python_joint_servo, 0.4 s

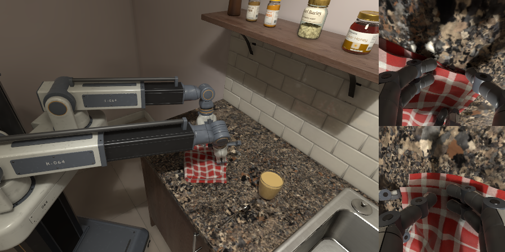R joints -28 86 251 24 -70 98, 658 258 24, 6 47 -88, 27 -86 -44, 12, tips 0 -15 146, 12 14 147, -12 13 146. L joints 22 87 135 11 -85 -173, 589 335 18, 10 -17 -98, 87 50 0, 39, tips 0 40 145, 12 -14 145, -12 -17 146. Torso joints 692. Camera 646 -485 744, -14 78 -61, 98 19 2
right.servo_j([-0.486, 1.494, 0.251, 0.425, -1.219, 1.704])
right.gripper.move(0.012)
right.move_thumb(0.000, -0.015, 0.146)
right.move_index(0.012, 0.014, 0.147)
right.move_middle(-0.012, 0.013, 0.146)
left.servo_j([0.381, 1.511, 0.135, 0.197, -1.481, -3.012])
left.gripper.move(0.039)
left.move_thumb(0.000, 0.040, 0.145)
left.move_index(0.012, -0.014, 0.145)
left.move_middle(-0.012, -0.017, 0.146)
torso.move(0.692)

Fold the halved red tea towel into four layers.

right.servo_j([-0.470, 1.491, 0.254, 0.426, -1.223, 1.686])
right.gripper.move(0.018)
right.move_middle(-0.012, 0.026, 0.149)
left.servo_j([0.381, 1.507, 0.135, 0.198, -1.477, -3.014])
left.gripper.move(0.041)
left.move_index(0.012, -0.017, 0.147)
left.move_middle(-0.012, -0.017, 0.147)
